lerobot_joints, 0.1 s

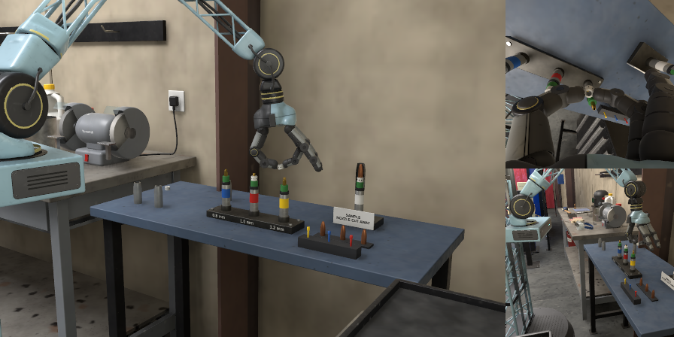R joints -18 40 -43 106 35 41 10, 707 -190 156, 9 -10 -99, 60 -79 14, 11, tips 0 -20 158, 30 98 175, 0 15 159, -30 102 174. Torso joints 559. Camera -339 -1160 449, 68 70 -20, 72 -69 0
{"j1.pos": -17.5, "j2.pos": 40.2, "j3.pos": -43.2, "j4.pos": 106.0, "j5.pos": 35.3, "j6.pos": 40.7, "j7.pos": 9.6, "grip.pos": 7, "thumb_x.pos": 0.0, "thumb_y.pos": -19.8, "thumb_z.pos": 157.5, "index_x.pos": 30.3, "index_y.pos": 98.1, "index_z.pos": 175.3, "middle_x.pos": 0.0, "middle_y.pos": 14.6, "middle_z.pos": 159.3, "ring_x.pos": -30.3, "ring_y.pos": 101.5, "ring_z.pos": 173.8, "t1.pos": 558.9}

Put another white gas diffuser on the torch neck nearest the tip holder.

{"j1.pos": -16.0, "j2.pos": 38.0, "j3.pos": -43.7, "j4.pos": 108.8, "j5.pos": 34.2, "j6.pos": 38.2, "j7.pos": 6.3, "grip.pos": 0, "thumb_x.pos": 0.0, "thumb_y.pos": -15.4, "thumb_z.pos": 155.3, "index_x.pos": 30.3, "index_y.pos": 97.4, "index_z.pos": 175.2, "middle_x.pos": 0.0, "middle_y.pos": 8.2, "middle_z.pos": 156.5, "ring_x.pos": -30.3, "ring_y.pos": 99.2, "ring_z.pos": 175.0, "t1.pos": 558.8}
